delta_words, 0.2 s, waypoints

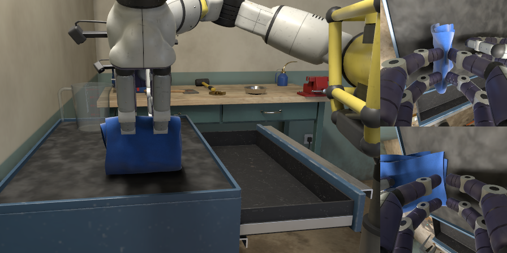R -112 210 796, 9 82 -57, -8 58 81, 8, tips 29 -16 234, 29 17 234, -29 18 235, -29 -17 234. L -91 153 666, -6 90 42, -14 -43 89, 3, tips 29 17 234, 29 -12 231, -29 -14 232, -29 15 233. Camera 1242, 0 24 97, 100 0 0

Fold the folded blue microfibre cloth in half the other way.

R left 5 up 6 near 15 tipaway 0 close 1t501499500i500499500m500499500r500500500 L right 13 up 36 near 8 tipnear 5 tipright 1 close 3t501474487i500533483m500537481r500463480
